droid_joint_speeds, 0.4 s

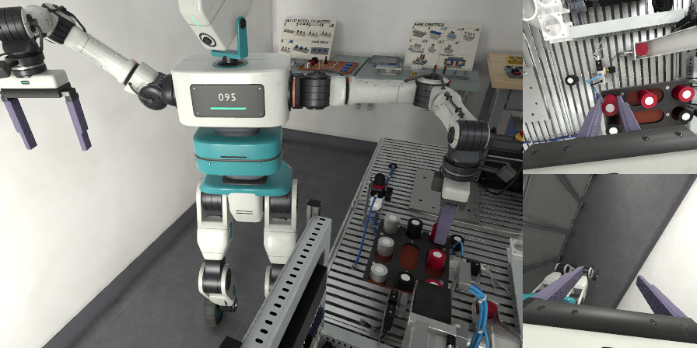R joints -11 132 28 98 -48 95 -155, 386 -355 363, 0 0 -100, 0 -100 0, 128. L joints 102 91 -99 96 90 -92 77, 366 543 129, 0 0 -100, 95 -32 0, 34. Torso joints 351. Base. Camera 1064 218 716, -84 -12 -52, -12 99 -4

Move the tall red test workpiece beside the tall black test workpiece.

[0.00, 0.00, 0.00, 0.00, 0.00, 0.00, 0.00, 0.00, -0.02, 0.00, -0.02, 0.01, 0.00, 0.04, 0.00, 0.59, 0.000, 0.000, 0.000, 0.000]
